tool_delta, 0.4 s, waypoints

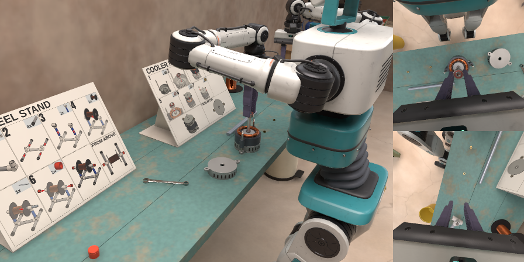R 381 440 1409, 0 100 0, -92 0 39, 34. L 183 480 1092, 0 100 0, -54 0 -84, 31. Base. Camera 618, 0 45 89, 100 0 0

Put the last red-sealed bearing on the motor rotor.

R500500500 L500500509501501501496 B500500500
